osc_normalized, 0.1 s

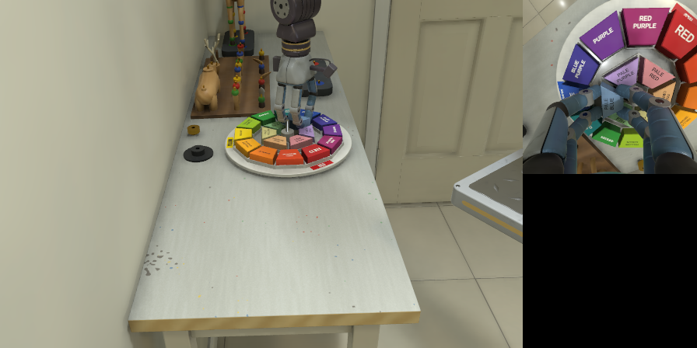R 827 66 48, 0 0 -100, -44 90 0, 19, tips 18 -18 146, 18 17 146, -18 17 146, -18 -18 146. Base. Camera 14 685 550, 71 -45 -54, -56 -83 -5

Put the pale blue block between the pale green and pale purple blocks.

[0.000, 0.000, 0.000, 0.000, 0.000, 0.000, 0.93, 0.000, 0.000, 0.000, 0.000, 0.000, 0.000, 0.000, 0.000, 0.000, 0.000, 0.000, 0.000, 0.000, 0.000, 0.000]
